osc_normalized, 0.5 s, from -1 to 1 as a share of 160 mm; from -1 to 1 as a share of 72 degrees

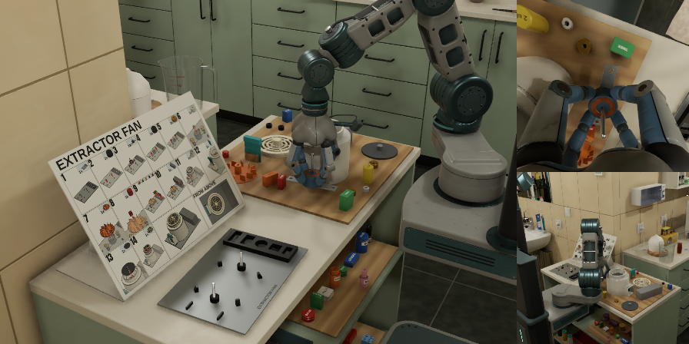R 407 85 74, 0 1 -100, 47 88 0, 41, tips 0 -29 157, 30 0 157, 0 31 157, -31 0 157. Base. Camera -175 1286 797, 46 -75 -47, -86 -51 -1

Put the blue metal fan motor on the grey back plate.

[-0.001, 0.012, 0.147, 0.000, 0.000, 0.000, 0.67, 0.000, 0.000, 0.000, 0.000, 0.000, 0.000, 0.000, 0.000, 0.000, 0.000, 0.000, 0.000, 0.000, 0.000, 0.000]
